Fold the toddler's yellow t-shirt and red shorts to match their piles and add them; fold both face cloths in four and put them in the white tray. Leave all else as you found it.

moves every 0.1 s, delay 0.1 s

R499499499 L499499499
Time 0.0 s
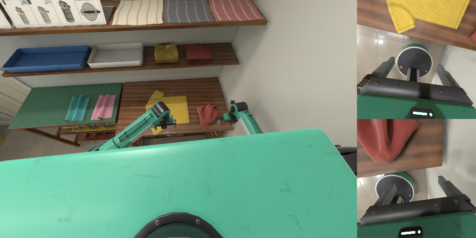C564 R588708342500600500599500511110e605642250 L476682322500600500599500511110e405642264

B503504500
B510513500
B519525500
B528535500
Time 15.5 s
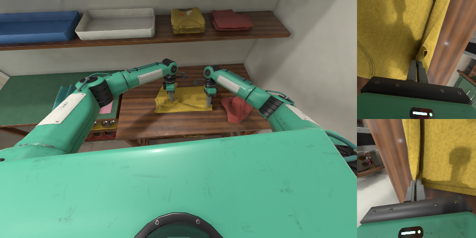C564 R547672357504583444494556582003e600609314 L485668367502595469506469405004e420591319

R499504500495500500500 L499512506498500500500
R499504500495500499500e489494510 L499513505
R499504500495500499500e488494511 L499514504498500499500
R500503500495500500500e488495510 L498513503
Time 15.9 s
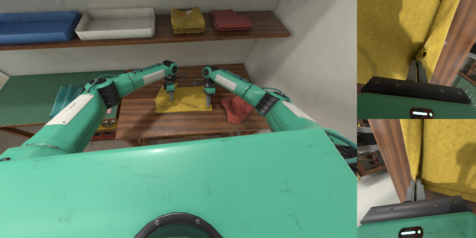C564 R547674358504579438495562578003e597607318 L485673370502594467506467406004e426594319

R500502499497500500500 L499507500499500500500
hold
L499499498
hold
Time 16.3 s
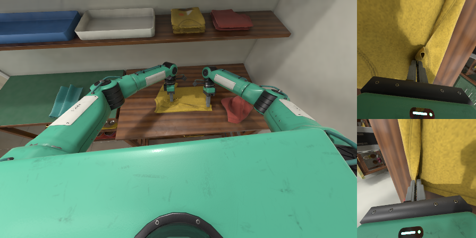C564 R547675358504577436495564577003e595607318 L485675370502594466506466406004e428595319

R499499499
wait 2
R499500499 L500500497
R499501499500500500514e496496505 L500501496500500500506
R499501499499500500506e496494506
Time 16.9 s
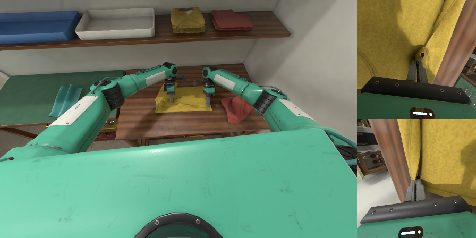C564 R547676358504577436495564577010e595606319 L485675370502594466506466406011e428595319

R500499500e496494506
hold
hold
hold
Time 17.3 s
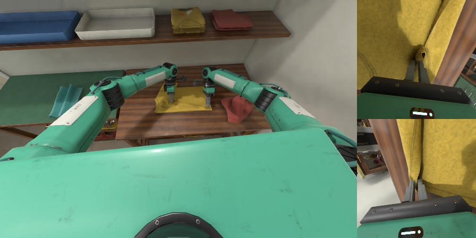C564 R547676358504576436495564576009e595605320 L485676369502594466506465406010e428595319

hold
R499499499
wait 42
R499499499501500500508 L499499499500500500510
R499498500
R500498500500500499509 L499498500500500500511
R500497501
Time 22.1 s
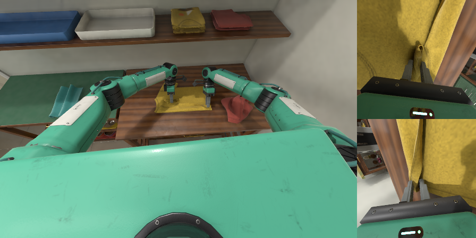C564 R547675359504577436495564577025e595604320 L485675370502594465506465406030e428595319

R499498502500500500500 L499498501
R499498504 L499498503
R499498504 L499497505
R499497506 L499497506
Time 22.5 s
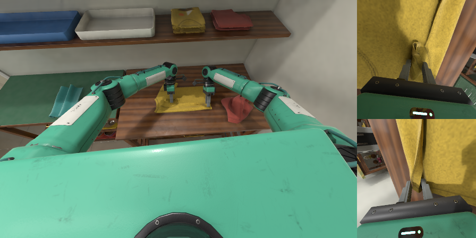C564 R547675360504577436495564576025e594604321 L485675371502594465506465406030e430594319

R498497508 L499498508
R498498511 L498498510
R499498511 L498497510
R499498506 L498497506
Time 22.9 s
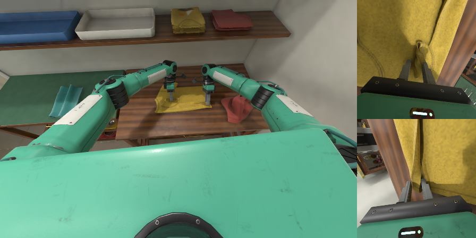C564 R547674364504577436495564576025e589603323 L484675375502594465506465407030e435593320

L499498501
R499499499
hold
hold
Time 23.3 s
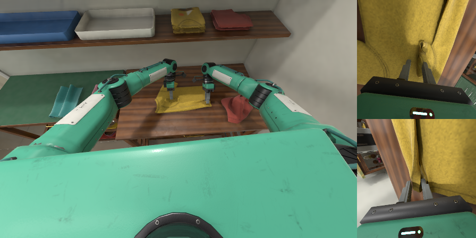C564 R547674366504577436495564577025e589603324 L484674376502594465506465406030e436593320

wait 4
R500500499
R500502498
R499501497
R499500496
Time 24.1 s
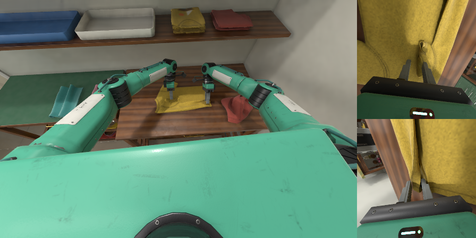C564 R547675365504577436495564577025e589603323 L484674376502594465506465406030e436593320

R499499494
R500499493
R500499492
R500499492
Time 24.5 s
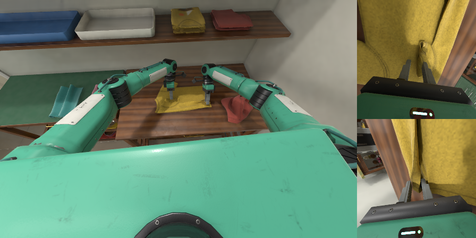C564 R547675364504577436495564577025e591604322 L484674376502594465506465406030e436593320

R500499491
R500500490
R500500488
R501499488
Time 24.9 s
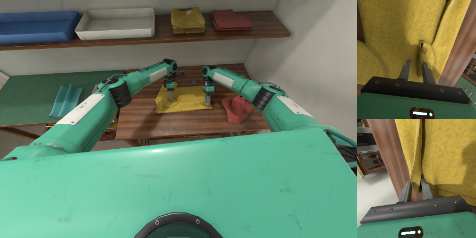C564 R547675360504577436495564577025e594605320 L484674376502594465506465406030e436593320

R500499491 L499499498
hold
hold
hold
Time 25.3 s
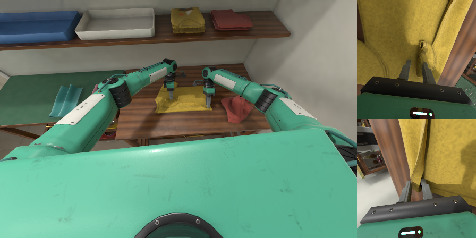C564 R547675358504577436495564577025e596605319 L484674376502594465506465406030e436593320

R499493500e499491506 L499492499
R500487502e501485509 L499487499
R500485503e500487508 L499486499
R499488503501500500500 L499489499501500500503
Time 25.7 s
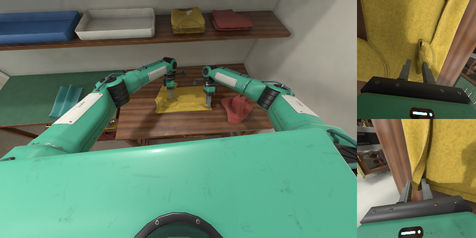C564 R547671359504577436495564577025e597601321 L484670377502594466506466406032e434592321

R499491505508500500500 L498491500507500500500
R499494506515500501500 L497493500513500501495
R499495507518500501500 L495494500515500501500
R499495508519500501500 L494495500515500500500
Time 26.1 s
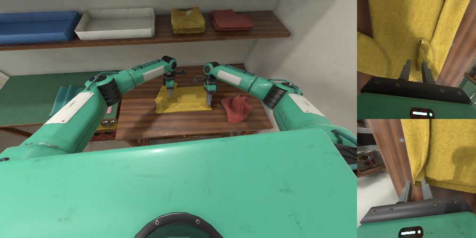C564 R547669362503588453494547588025e604598320 L483668377501599483507483402028e423590320

R500495510519500502500 L493497500516500500500e471495498
R501496511519500502500 L493498499515500501500
R501497512519500501500 L495498499509500500500
R501497512519500501500e514494493 L498499499503500500503
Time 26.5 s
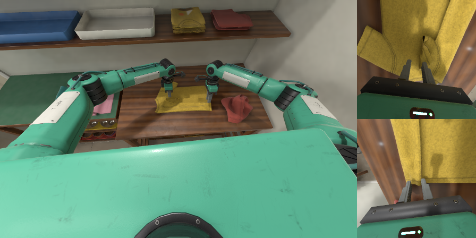C564 R548668367502597477493523597025e612596315 L481667377500600500507500400028e412588319

R501498513519500501500
R501498514517500501500 L500499499500500500495
R500498508511500501500
hold
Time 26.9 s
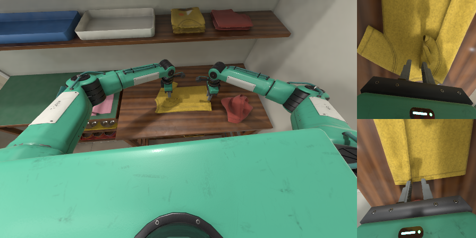C564 R548667372500600499493501600025e617594312 L481667377500600500507500400026e412588319

hold
hold
hold
R500499499
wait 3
R499498499
Re499503502 L499498499e500503501
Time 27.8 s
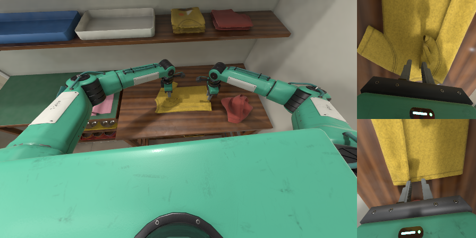C564 R548667372500600500493500600025e617594312 L481667377500600500507500400026e412588319

Re500506502 Le499506502
Re501510502 Le498508502
Re501511502 Le498509502
Re501512503 Le498510502
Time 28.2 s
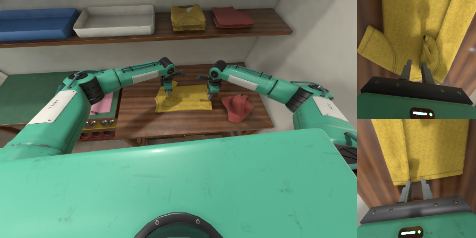C564 R548662372500600500493500600025e619593312 L481662378500600500507500400026e410586320

Re501512503 Le498511502
Re501513503 Le498511502
Re501513503 Le498511502
Re501512503 Le499510502
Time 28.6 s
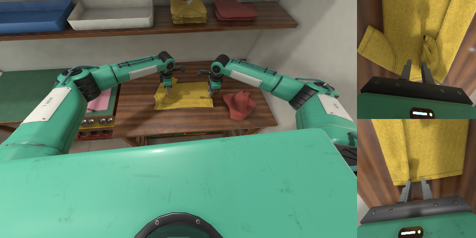C564 R548654372500600500493500600025e620590313 L481654378500600500507500400026e409582321

Re500511502 L499499499e499509502
R500499499e500509502 Le500508501
Re499506502 L499500499
R499500499
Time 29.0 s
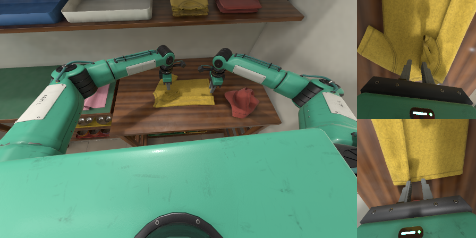C564 R548647372500600500493500600025e621587313 L481648378500600500507500400026e408579321

hold
hold
R499499499
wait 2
B504500500
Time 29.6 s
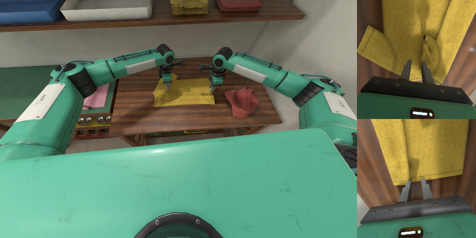C564 R548648372500600500493500600025e620587314 L481648378500600500507500400026e408579321

B515500500
B528500500
L499502502 B537500500
B539500500
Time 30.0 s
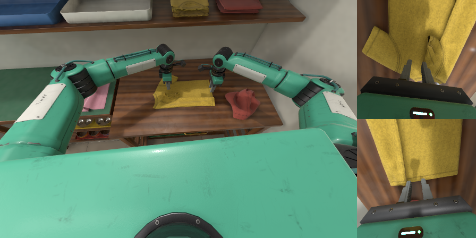C564 R548648373500600500493500600025e620587314 L481648378500600500507500400026e408579322

B534500500
B523500500
B510500500
hold
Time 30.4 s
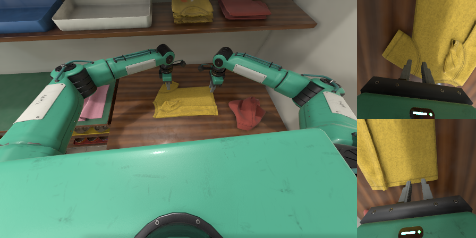C564 R548648371500600500493500600025e621587312 L481648376500600500507500400026e408578320

hold
hold
hold
hold
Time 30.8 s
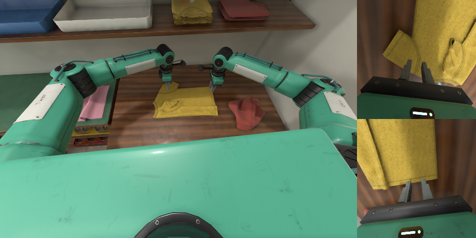C564 R548648372500600500493500600025e620587314 L481648378500600500507500400026e408579321

hold
hold
hold
hold
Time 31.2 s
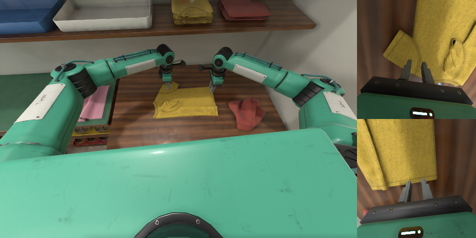C564 R548648372500600500493500600025e620587314 L481648377500600500507500400026e408579321

R500502504 L499502508
R500505509 L499505517
R500507512 L498506521
R500508512 L498507521
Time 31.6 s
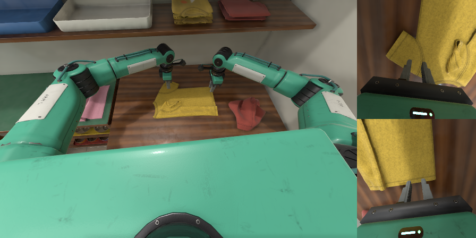C564 R548649375500600500493500600025e619588315 L481649382500600500507500400026e412579322

R500507512 L497507521
R499507512 L498507521
R500507512 L498506521
R500507512 L499506521
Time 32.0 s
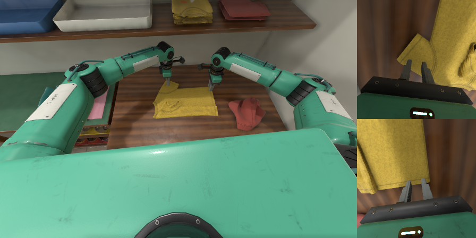C564 R548653380500600500493500600025e615589317 L480653392500600499507499400026e420581323

R500506512 L499507521
R500505511 L499507520
R499503506 L499504512
hold
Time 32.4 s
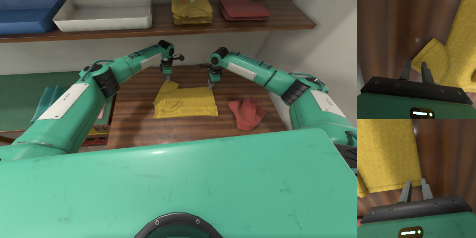C564 R548656385500600500493500600025e612590318 L480656401500600499507499400026e430581324

hold
hold
R501501499 L496500496
R502503499 L494502494
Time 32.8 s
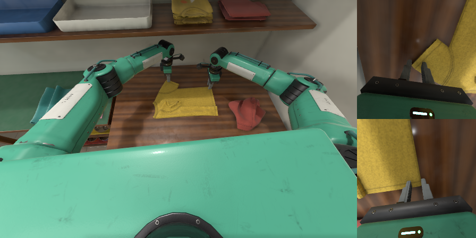C564 R549656385500600500493500600025e612590318 L480656401500600500507500400026e429582324

R501504498 L494504493
R500503498 L496504495
R500503498 L497504497
R500503499 L498504498
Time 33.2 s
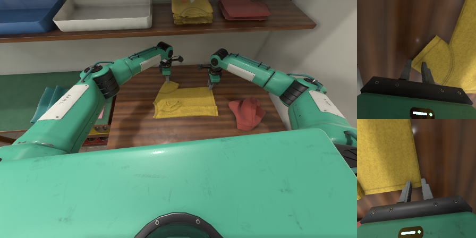C564 R549658385500600500493500600025e613591318 L478658399500600500507500400026e427583323

R499503499 L499504498
R499503498 L499503498
L499502498
hold
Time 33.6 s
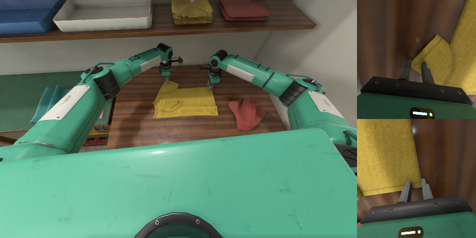C564 R549659385500600500493500600025e612591318 L478659400500600500507500400026e427584324

R499502499
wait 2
R499502498 L499502497
R500502497500500500496 L499502496500500500496
L499502496
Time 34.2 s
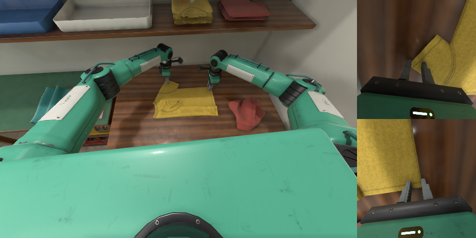C564 R549659385500600500493500600021e612591318 L478659399500600500507500400022e426584324

R500502497501500500496 L500502496500500500496
R500502496 L500502496
R500502496500500500496 L500502496500500500495e502499501
R500502496 L500502496
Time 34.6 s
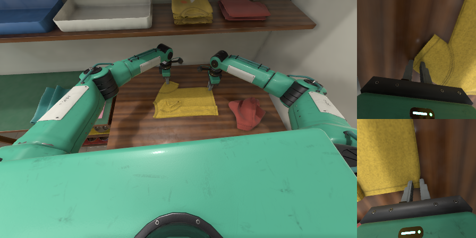C564 R549659384500600501493499600013e613591317 L478659398500600501507501400013e425583324

R500502496500500500496 L499502496500500500497
R500502496 L499502496
R500502496500500500497 L499502496499500500497
R500502496 L499502496
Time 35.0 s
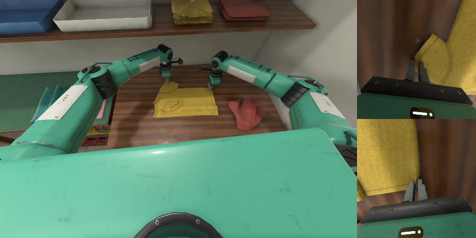C564 R549659383500600501493499600005e614591317 L478659397500600500507500400003e425583324

L500502496
hold
hold
R500502498499500500490
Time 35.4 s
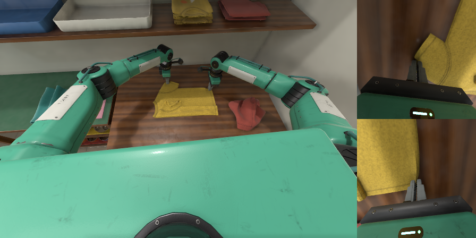C564 R550659383500600501493499600005e614591317 L478659397500600500507500400003e424583324

L499502498500500499495
hold
R500502498500500499500 L499502498500500500500
hold
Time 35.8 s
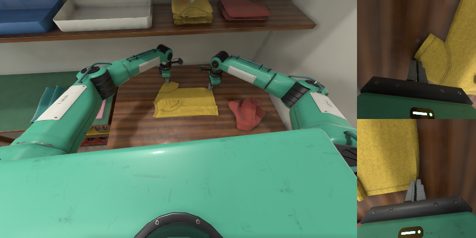C564 R550659383500600500493500600003e614591317 L478659397500600500507500400003e424583323

hold
hold
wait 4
L499498498
L500494498
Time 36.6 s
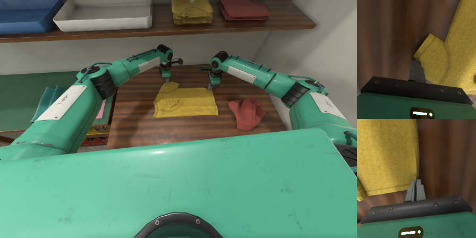C564 R550659383500600500493500600003e614591317 L478659397500600500507500400000e424583323

L500492498
L500492499500500500517
hold
L499496500500500500526
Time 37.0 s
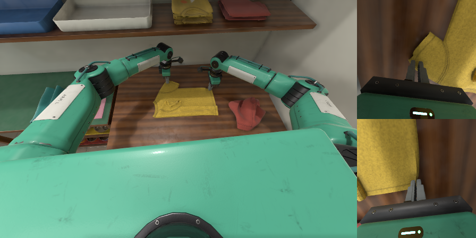C564 R550659383500600500493500600003e614591317 L478657397500600500507500400027e423582324

L499497500
L499498501
hold
hold
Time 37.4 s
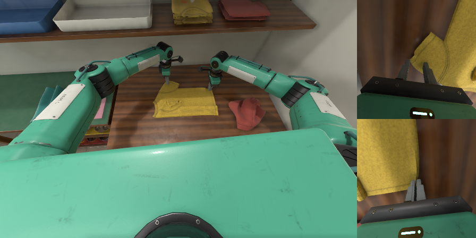C564 R550659383500600500493500600003e614591317 L478656397500600500507500400034e424582324

hold
L501501500499500500504
L503503501498500499503
L504503501498500499500
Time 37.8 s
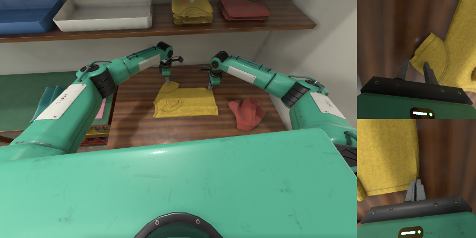C564 R550659383500600500493500600003e614591317 L479657398500600498507498400037e426582324

L503503501498500500500
L502504500
L500504499
L499504499
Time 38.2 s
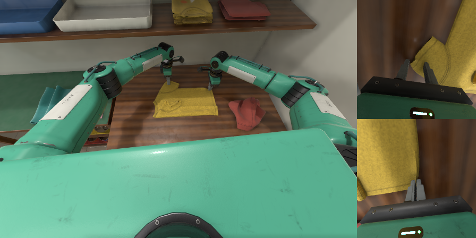C564 R549659383500600500493500600003e614591317 L480659398500600496507496400037e430583324

L499504499
L500503498
L499503496500500500494
hold
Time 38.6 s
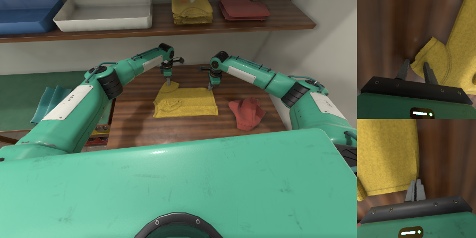C564 R550659383500600500493500600003e614591317 L480659398500600496507496400031e430583324

L499503496500500500495
L500503495
L499503495501500500495
L499503495
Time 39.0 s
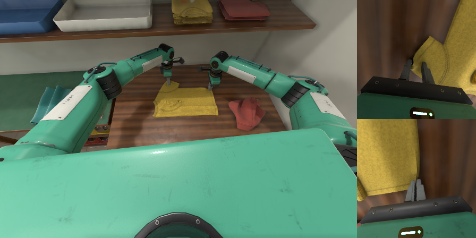C564 R550659383500600500493500600003e614591317 L480659397500600497506497400021e428583324

L499503495500500500495
L500503495
L499503496500500500495
L499503495
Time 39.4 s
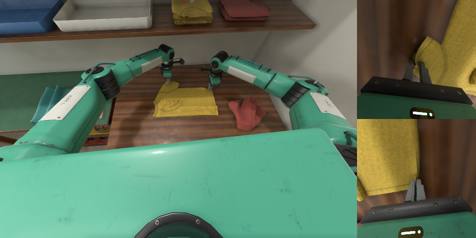C564 R550659383500600500493500600003e614591317 L480659396500600497506497400011e427584324

L499503495500500500497
hold
L499504496
L499504496500499500495
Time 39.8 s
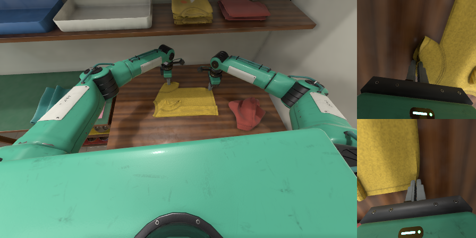C564 R550659383500600500493500600003e614591317 L480659395500600497506497400006e426584323

hold
hold
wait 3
R500499498503500500500 L499498497503500500500
R500495497506500500500 L499492495507500500500
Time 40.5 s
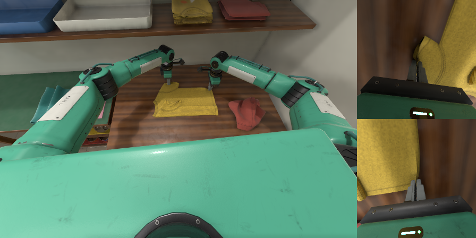C564 R549659383500600502493498600003e615591316 L480659394500600499507499400003e424584323

R500492496508500500500 L498486493509500501500e477491499
R500491496508500501500 L498483491510500500500
R500491496508500501500 L498483490510500500500
R500492496508500501500 L499485489509500500500
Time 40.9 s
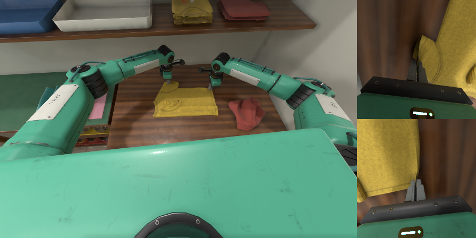C564 R550656381499599513494487599003e620591313 L480653391499599513507513401003e413580322

R499492495509500500500 L499485487510500501500
R500492493510500500500 L499484484510500501500
R500492491511500501500 L500483479511500501500
R501492490511500501500 L500484475510500501500
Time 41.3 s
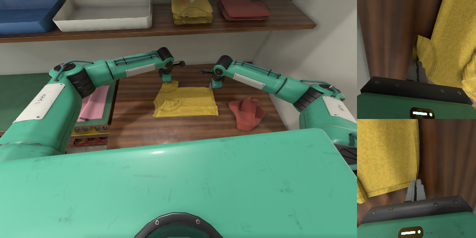C564 R550653379498596527494473596003e625590308 L480647385498596528507528404003e403577320

R501493489511500501500 L501485472510500501500
R500495489511499500500 L501485472510500500500
R500496490511500500500 L501489472511500500500e487495496
R499496490510500501500 L501493473510500501500e489498496
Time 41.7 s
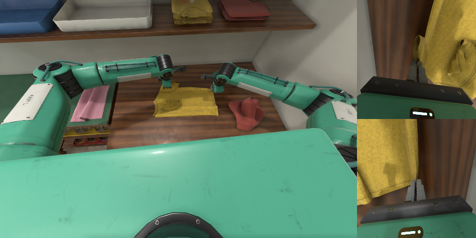C564 R550651376497591540493459591003e630590303 L480641375497592540507540409003e396575318

R500498490509500501500 L501497473509500501500e493504496
R501500489508500500500 L501502473508500501500e494506496
R501502490508500500500 L500505474507500501500
R500502490507500500500 L500507473507500500500
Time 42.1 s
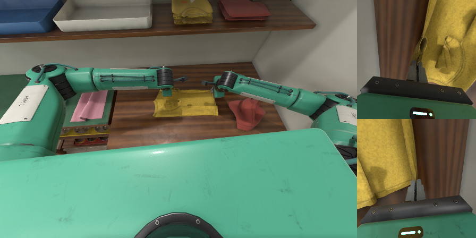C564 R551651371496585553494447585003e634591298 L481641362496585553506553415003e394577317

R499502490507500500500e505501493 L501508474507500500500
R500502490507500500500 L501509475507500500500
R500502491507500501500 L501508479507500501500
R500502493507500501500 L500508481507500501500
